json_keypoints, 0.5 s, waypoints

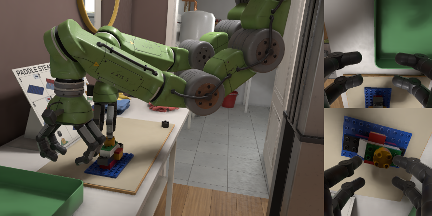R 484 183 121, 0 0 -100, -24 97 0, 44, tips 19 -30 146, 18 30 146, -18 29 146, -18 -29 146. L 470 417 133, 0 0 -100, 100 -2 0, 42, tips 18 29 131, 18 -29 130, -18 -29 131, -18 29 130. Base. Camera 166 985 433, 18 -95 -26, -98 -20 6
{"right": {"points": [483.1, 182.8, 241.4, 491.3, 151.9, 121.4, 476.2, 213.6, 121.3], "thumb": [19.0, -30.0, 146.1], "index": [18.4, 29.6, 146.4], "middle": [-18.4, 29.1, 146.3], "ring": [-18.4, -29.0, 146.2]}, "left": {"points": [470.1, 417.1, 252.9, 500.6, 416.2, 132.8, 438.8, 417.6, 133.0], "thumb": [18.0, 29.3, 130.8], "index": [18.4, -28.5, 130.3], "middle": [-18.4, -28.8, 130.6], "ring": [-18.4, 28.8, 130.5]}, "base": [0.0, 0.0, 0.000]}

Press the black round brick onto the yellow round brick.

{"right": {"points": [445.2, -14.0, 247.1, 452.8, -45.3, 127.2, 438.7, 16.9, 127.0], "thumb": [19.0, -30.4, 146.1], "index": [18.4, 29.8, 146.5], "middle": [-18.4, 28.8, 146.4], "ring": [-18.4, -29.3, 146.2]}, "left": {"points": [469.8, 416.2, 253.3, 500.1, 415.5, 133.2, 438.7, 416.9, 133.4], "thumb": [18.0, 29.2, 130.8], "index": [18.4, -28.5, 129.8], "middle": [-18.4, -28.6, 130.2], "ring": [-18.4, 29.1, 130.2]}, "base": [-0.1, 0.1, 0.000]}
